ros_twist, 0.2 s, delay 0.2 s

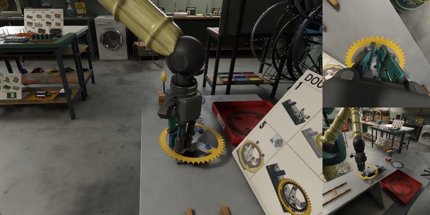R 482 -520 959, 0 0 -100, 40 92 0, 13. Base. Camera 75 -714 1312, 74 47 -48, 53 -85 0

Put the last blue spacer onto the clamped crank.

twist: {linear: {x: 0.000, y: 0.000, z: 0.000}, angular: {x: 0.00, y: 0.00, z: 0.00}}
gripper: {position: 0.010}
cmd_vel: {linear: {x: 0.000, y: 0.000}, angular: {z: 0.00}}
